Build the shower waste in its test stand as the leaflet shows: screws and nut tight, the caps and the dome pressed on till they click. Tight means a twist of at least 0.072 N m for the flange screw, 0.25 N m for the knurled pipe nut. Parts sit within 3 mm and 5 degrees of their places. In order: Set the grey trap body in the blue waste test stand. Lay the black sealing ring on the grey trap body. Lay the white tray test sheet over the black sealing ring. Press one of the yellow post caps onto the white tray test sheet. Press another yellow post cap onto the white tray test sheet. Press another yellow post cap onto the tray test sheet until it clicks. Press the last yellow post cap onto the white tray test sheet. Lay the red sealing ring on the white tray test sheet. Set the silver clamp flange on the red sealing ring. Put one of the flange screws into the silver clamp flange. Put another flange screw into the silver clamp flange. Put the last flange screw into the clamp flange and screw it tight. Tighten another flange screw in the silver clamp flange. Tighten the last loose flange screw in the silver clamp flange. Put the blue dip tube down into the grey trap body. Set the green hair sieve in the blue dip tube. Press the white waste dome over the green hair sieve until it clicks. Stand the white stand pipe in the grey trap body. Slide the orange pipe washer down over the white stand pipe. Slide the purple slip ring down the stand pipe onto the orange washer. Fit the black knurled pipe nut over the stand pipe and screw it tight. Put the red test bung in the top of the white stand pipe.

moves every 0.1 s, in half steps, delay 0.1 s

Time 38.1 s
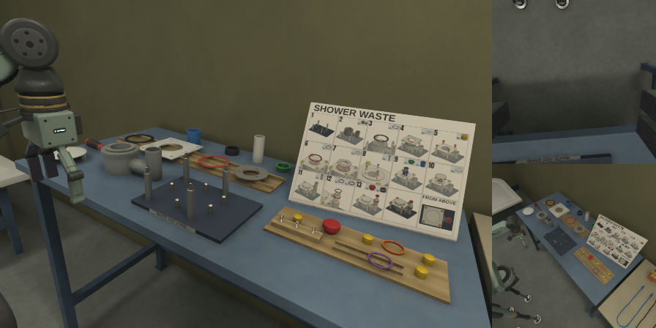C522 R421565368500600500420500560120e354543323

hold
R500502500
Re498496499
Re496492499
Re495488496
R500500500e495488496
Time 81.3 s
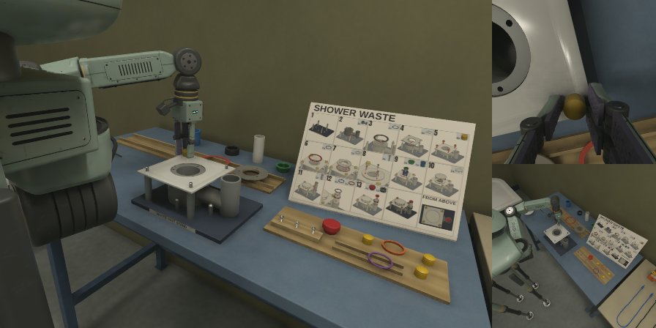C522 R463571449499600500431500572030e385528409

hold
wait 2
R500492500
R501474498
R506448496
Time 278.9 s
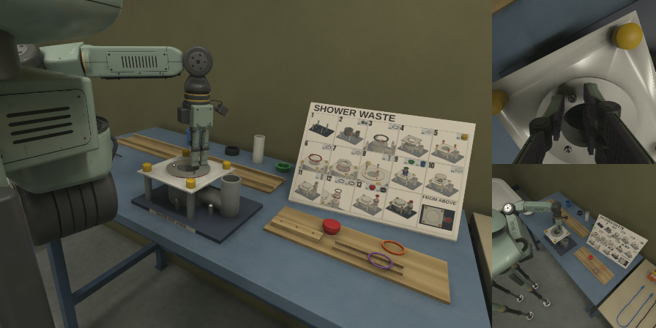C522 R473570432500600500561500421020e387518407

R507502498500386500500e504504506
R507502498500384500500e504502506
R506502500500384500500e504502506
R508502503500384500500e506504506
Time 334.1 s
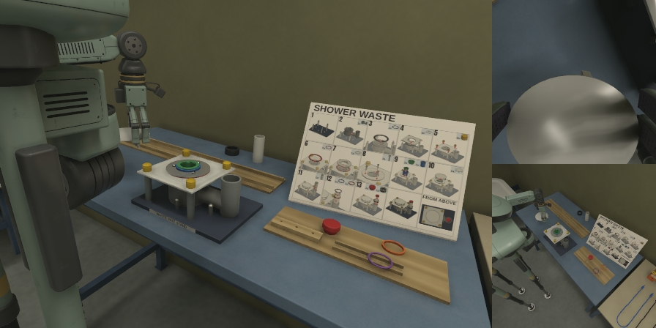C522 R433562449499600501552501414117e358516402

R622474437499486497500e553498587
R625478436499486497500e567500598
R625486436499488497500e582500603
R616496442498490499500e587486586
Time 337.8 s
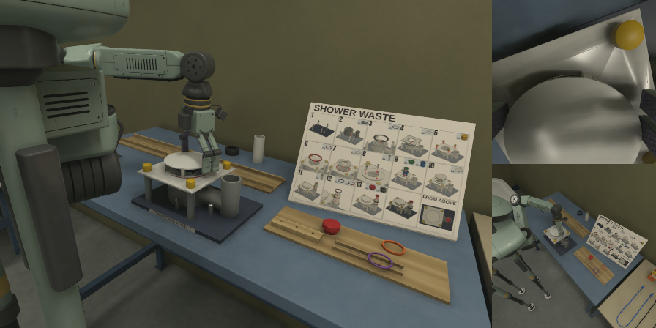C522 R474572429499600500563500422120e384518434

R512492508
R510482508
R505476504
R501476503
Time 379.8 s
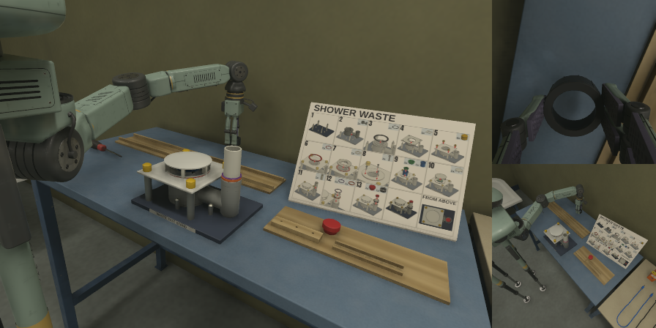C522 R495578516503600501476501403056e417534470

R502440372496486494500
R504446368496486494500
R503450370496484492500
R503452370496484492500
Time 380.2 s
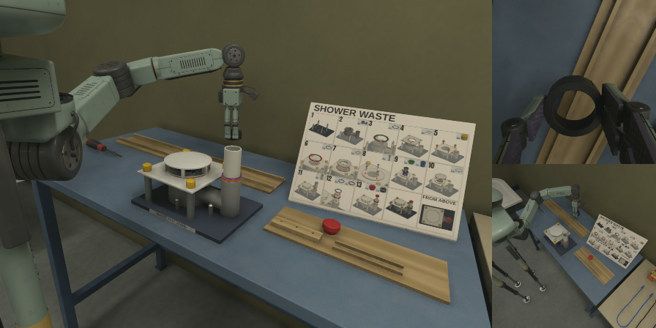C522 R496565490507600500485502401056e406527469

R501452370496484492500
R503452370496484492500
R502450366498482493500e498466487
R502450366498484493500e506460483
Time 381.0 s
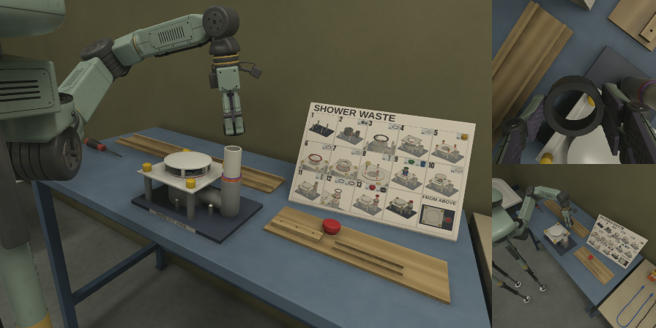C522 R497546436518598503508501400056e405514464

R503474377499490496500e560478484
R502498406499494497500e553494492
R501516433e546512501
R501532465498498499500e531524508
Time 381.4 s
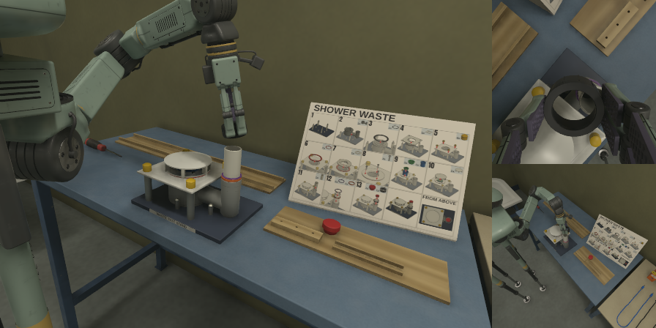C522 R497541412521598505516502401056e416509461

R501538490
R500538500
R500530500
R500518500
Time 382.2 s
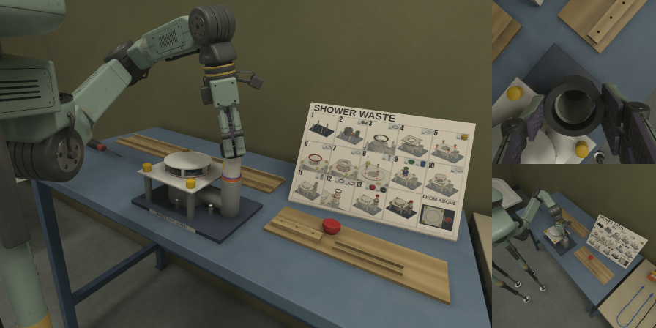C522 R497550407521598504517501401056e420514463

R498508499
R500508500
R502504501
R504502501
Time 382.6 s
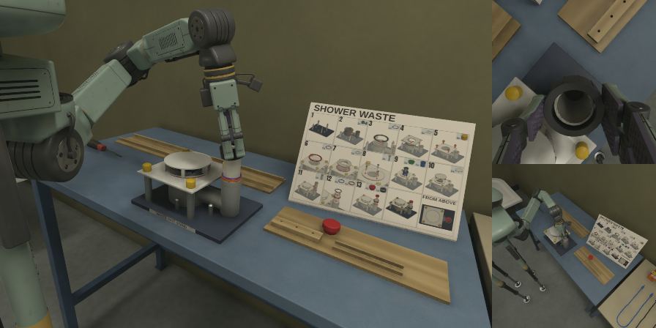C522 R497551407521598504517501401056e420515463

R506502502
R506504502497500508500
R504504499497500514500
R503504499496500518500
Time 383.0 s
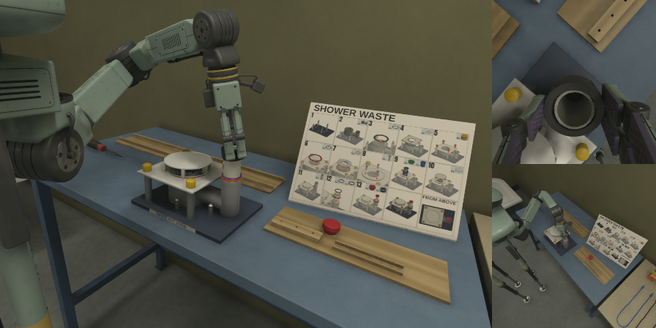C522 R498552408517598503517500401056e421515463

R501506498498500518500
R497508501498500518500
R500508500498500518500
R500506500498500512500
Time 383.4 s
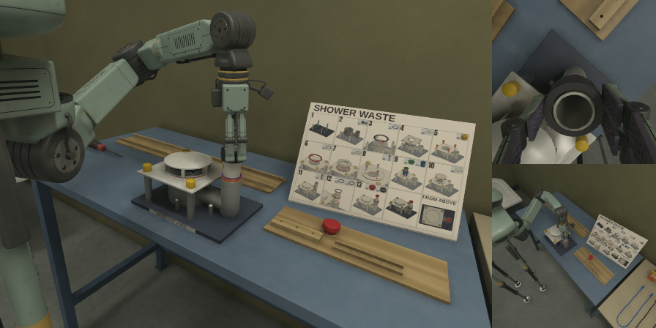C522 R498553407505600502517501401056e426514462

hold
hold
hold
R500508500
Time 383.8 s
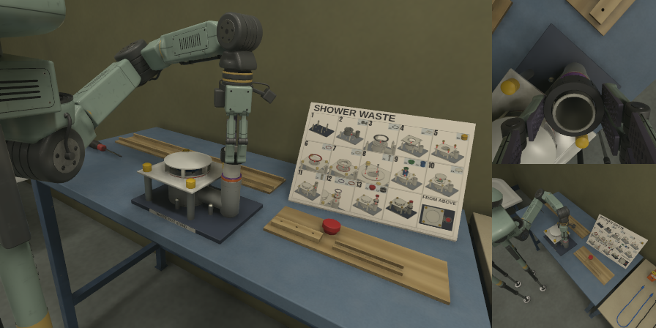C522 R498554407501600501516501401056e429514461

R500516500
R498524499
R498530499
R500532500
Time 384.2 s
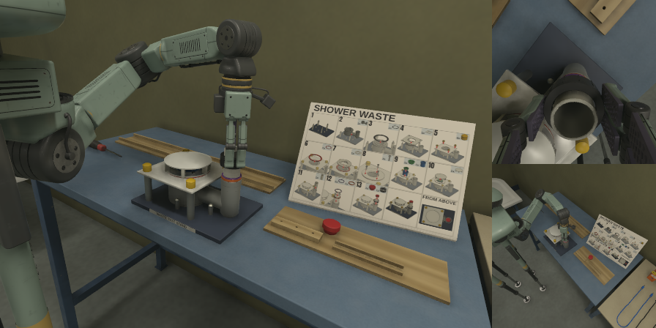C522 R498558407501600501516501401056e428515462

R500532500
R499530497
R499526497
R498520499
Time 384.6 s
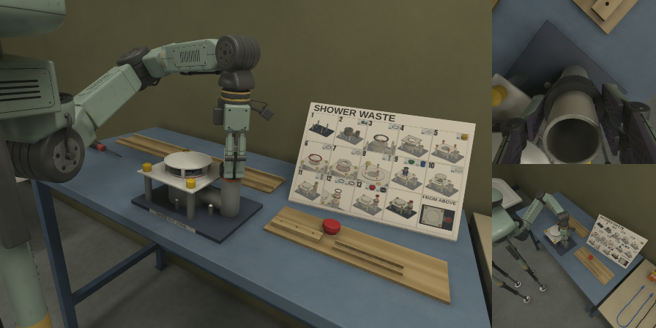C522 R498563407501600501517501401056e428517463

R500524500
R499524502
hold
R500502500
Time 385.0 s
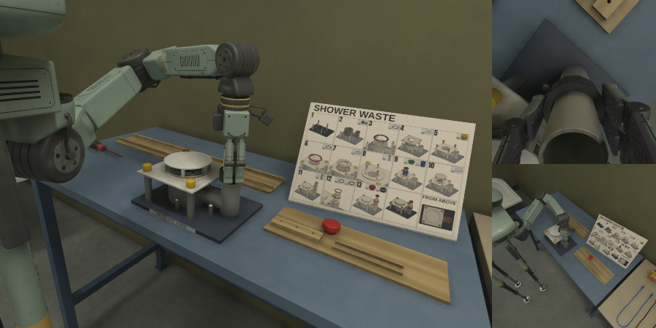C522 R498566407501600500516500401056e428519463

hold
hold
R500500500500546500500
R502502501499592502500e523550512
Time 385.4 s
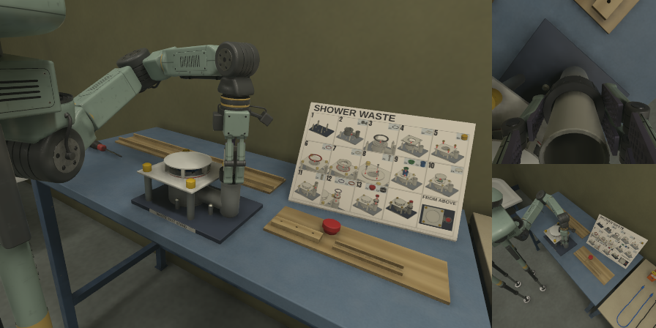C522 R498566407501600500514500401055e428519463

R502500501499612502500e518536508
R500500500500616500500e511522504
R500500500500618500500e501506503
R500500500500618500500e504508501
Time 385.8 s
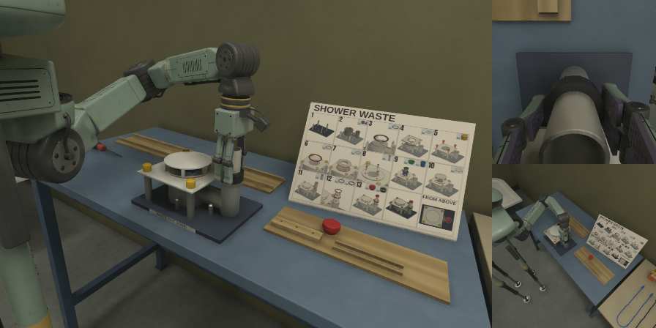C522 R498567407500600500438500421055e431525465

R500500500500614500500e496494499
R499500502500614500500e498498499
R499500502500616500500e499494497
R499500502502614501500e504506501
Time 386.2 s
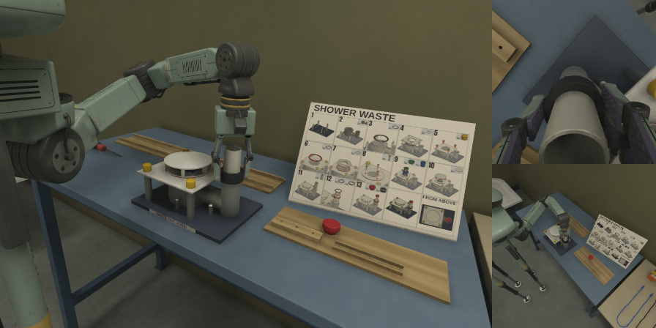C522 R498567407500600500400500492055e431526465

R499500502500614500500e500500500
R499500502500616500500e499494497
R499500502502614501500e500498500
R499500502501614498500e500502500
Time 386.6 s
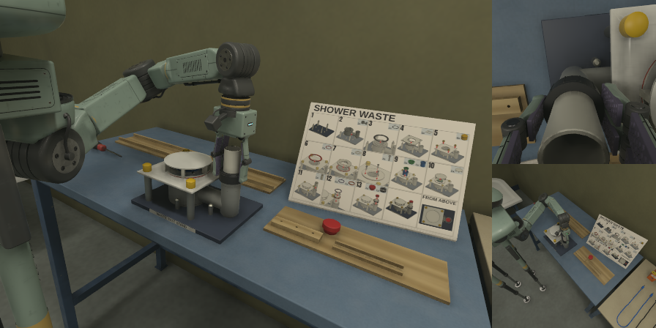C522 R498567407500600499426500567055e431526465

R501500503501616498500e502504501
R501500503503616499500e498496499
R501500503500616500500e504508501
R501500503500610500500
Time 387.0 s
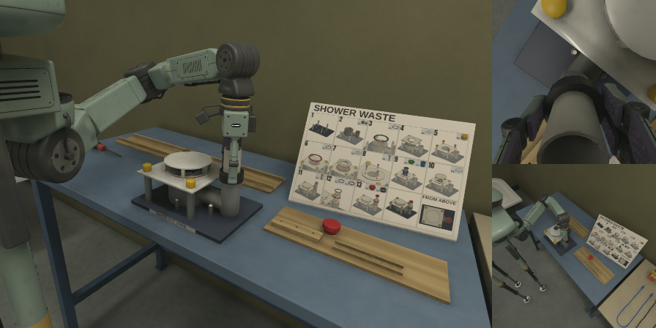C522 R498567407500600500500500600055e431526465

R499500502501568498500
R499500502501528498514
R499500502502504501512
hold
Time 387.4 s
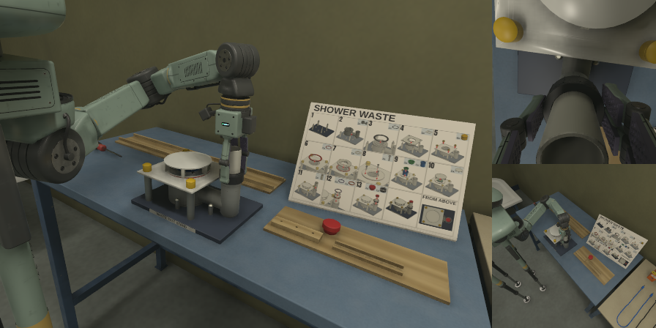C522 R498567408500600500540500591059e433530466

R501500498500500500500
hold
hold
hold
R502498501500452500500
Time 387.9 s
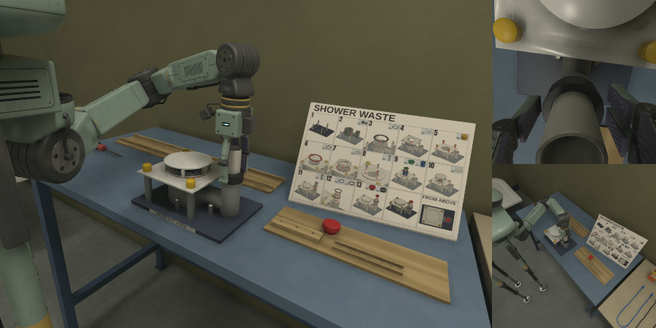C522 R498567407500600500540500592068e433530466

R502498501500406500500
R500498500500384500500e474444489
R498500499500384500500
R500500500500382500500
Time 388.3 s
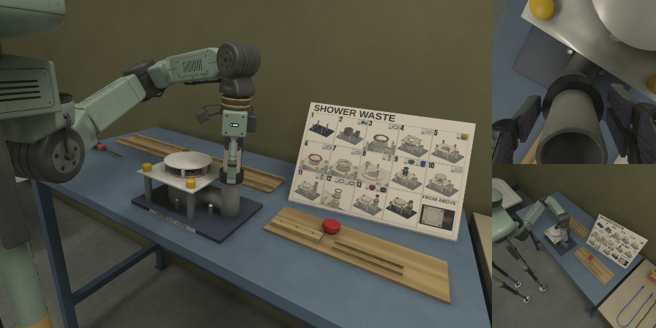C522 R498567407500600500490500599068e430523465

R500498500500386500500e487476494
R500498500500384500500e497500501
R500500500499384497500e496500501
R500500500501384498500e499502502
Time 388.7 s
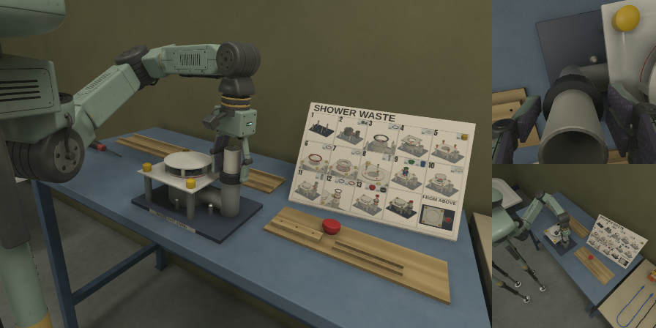C522 R498566407500600500413500550068e427517463

R500500500500384500500e500498500
R501500498500386500500e502502501
R500502500500382500500e503510503
R500500500498384499500e501508503
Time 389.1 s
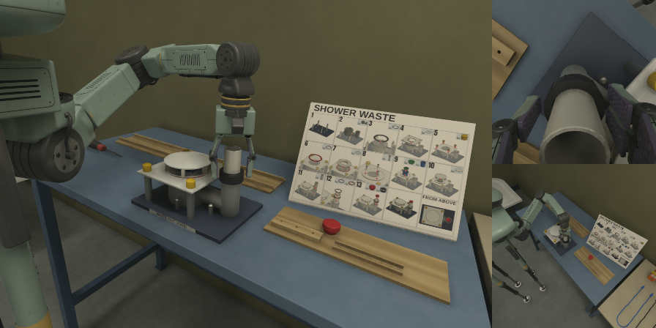C522 R498566407500600500402500479068e427517463

R500500500498384499500e499504502
R500500500500386500500e500500500
R500500500500384500500e499496497
R500500500500384500500e503500499
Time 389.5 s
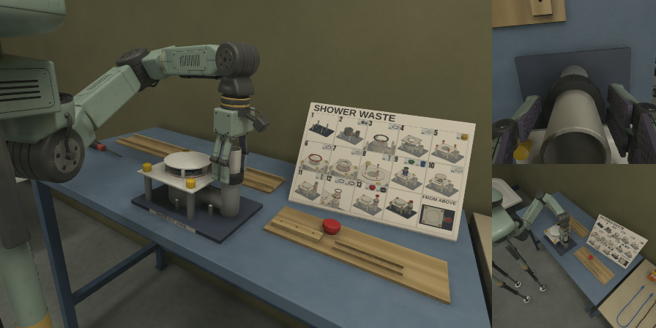C522 R498567407500600500449500414068e428518463

R500500500500384500500e500498500
R500500500500382500500e500500500
R499500502500386500500e500502500
R500500500500384500500e498498499
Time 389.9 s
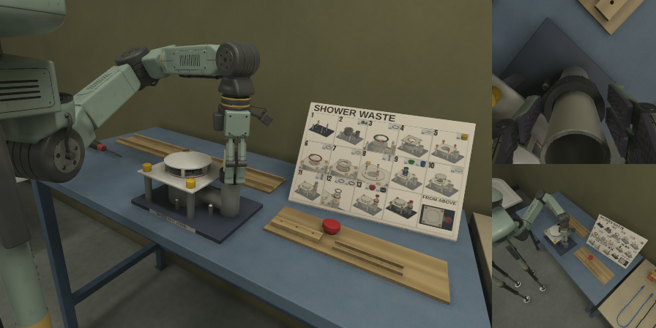C522 R498567407500600500539500408068e427518463

R500500500500382500500e502502501
R500500500500384500500e500498500
R500500500498382499500e500500500
R500500500500386500500e502502501
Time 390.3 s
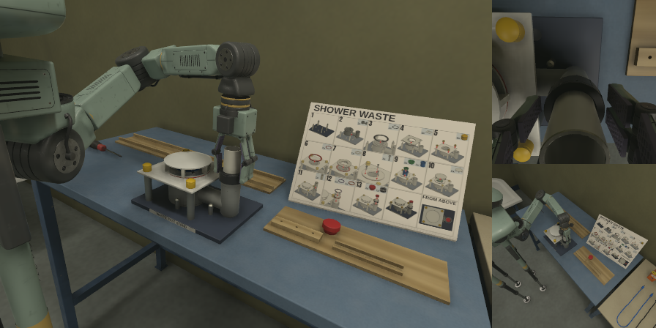C522 R498566407500600500591500458068e428517463

R500502500500392500500e500500500
R500500500500430500500
hold
hold
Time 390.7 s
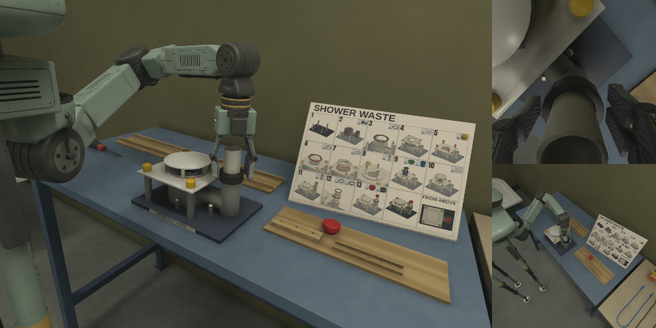C522 R498567408500600500596500527068e427517463

hold
hold
R501500498500500500460
R501500498500500500460
R500500500500500500460
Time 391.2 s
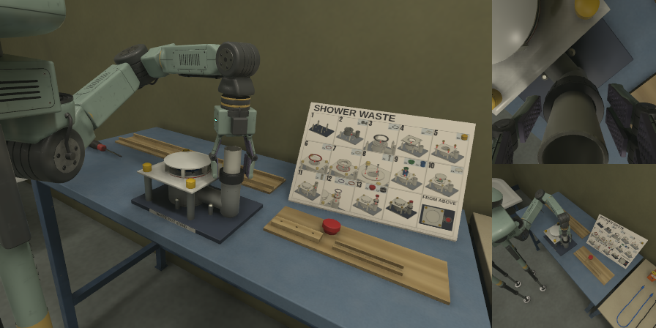C522 R498566407500600500596500529066e427516463

R500500500500500500460
R502500501500500500490
R502500501500500500490
R502500501500500500490
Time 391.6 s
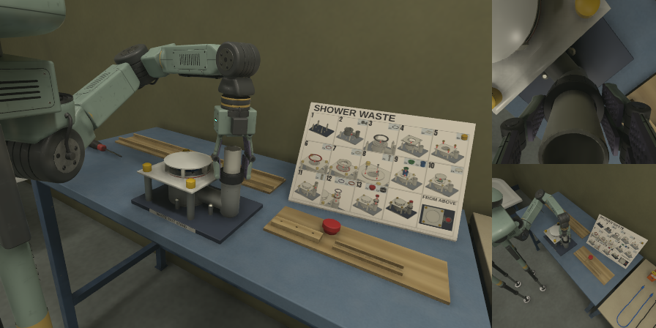C522 R498566407500600500596500529056e427516463

hold
hold
hold
R502500501500508500500
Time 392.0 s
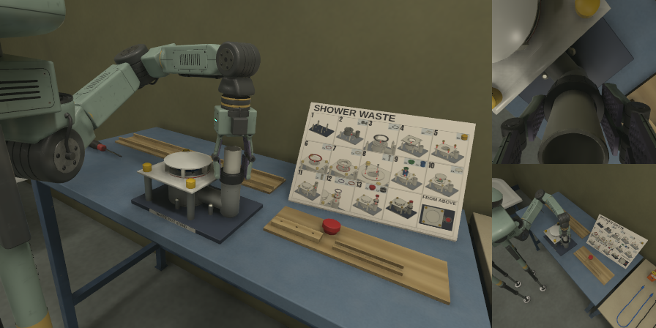C522 R498566407500600500596500529056e427516463

R499500502500550500500
R499500502500596500500e520550515
R500502500500620500500
R500502500500624500500e514534509
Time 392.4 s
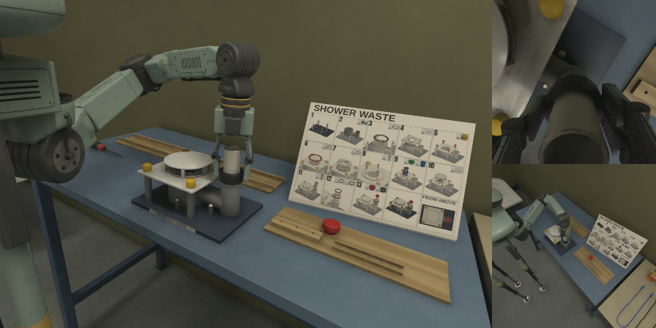C522 R498567407500600500596500473056e431524465

R500502500500622500500e505514504
R500502500500622500500e499504502
R500502500500624500500e500502500
R500502500500624500500e500500500
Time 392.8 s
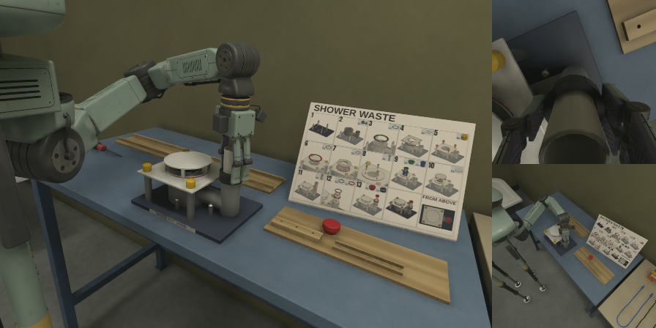C522 R498567407500600500549500413056e431526465

R500502500500624500500e496494499
R500502500500626500500e498498499
R500502500500626500500e500500500
R500502500500626500500e500500500
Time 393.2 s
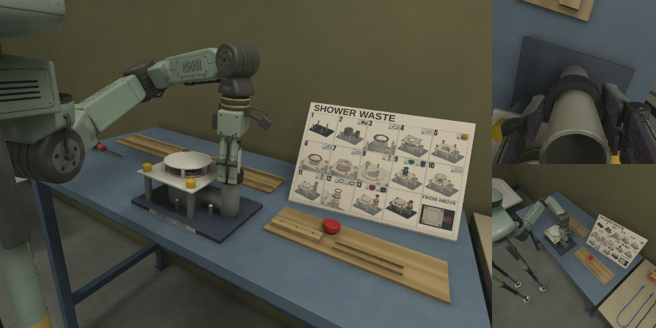C522 R498567407500600500464500407056e431525465

R500502500500626500500e502504501
R500502500500624500500e500500500
R500502500500626500500e504506501
R500502500500624500500e500500500
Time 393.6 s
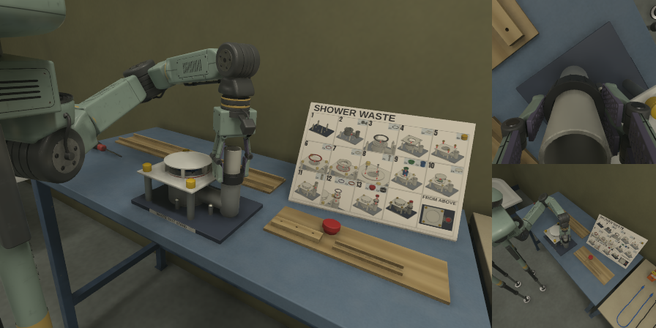C522 R498567407500600500405500470056e431526465

R500502500500626500500e496494499
R500502500500626500500e500500500
R499502502500628500500e498498499
R499502502500628500500e500502500
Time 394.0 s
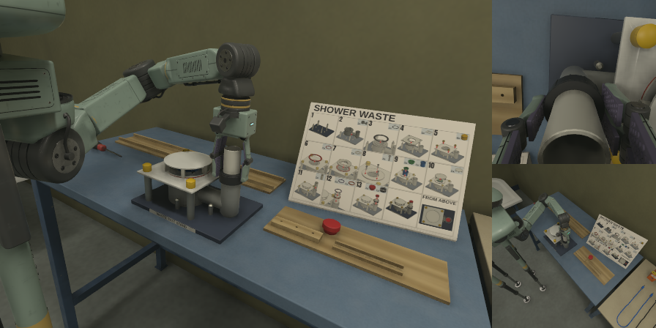C522 R498567407500600500424500565056e431526465

R499502502501624498500e500502500
R500500500501624498500e500500500
R500502500500624500500e502504501
R500502500500618500500
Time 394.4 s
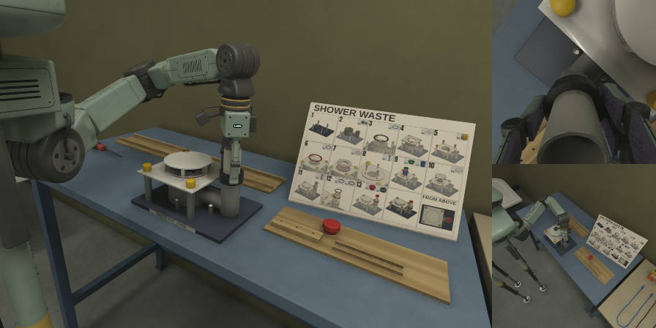C522 R498567407500600500502500600056e431526465

R499500502500578500500
R499500502500530500515
R500500500500504500512
R502500501
